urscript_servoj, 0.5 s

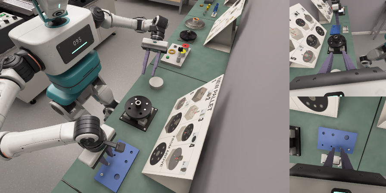R joints 93 56 -87 94 -88 95 37, 488 -319 64, 0 0 -100, 2 -100 0, 25. L joints 48 52 -32 111 -77 76 -34, 452 110 147, 12 -78 -62, -99 -15 0, 40. Torso joints 315. Base. Camera 710 -409 695, -29 54 -79, 89 46 -1
servoj([1.6149, 0.9751, -1.5254, 1.6355, -1.5408, 1.6522, 0.6447]) # right
rq_move(206) # right
servoj([0.8449, 0.9003, -0.5661, 1.9431, -1.3361, 1.3193, -0.5983]) # left
rq_move(176) # left
set_torso([0.315])
set_base([0.000, 0.000, 0.0000])

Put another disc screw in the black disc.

servoj([1.5976, 0.9911, -1.5304, 1.6164, -1.5530, 1.6339, 0.6262]) # right
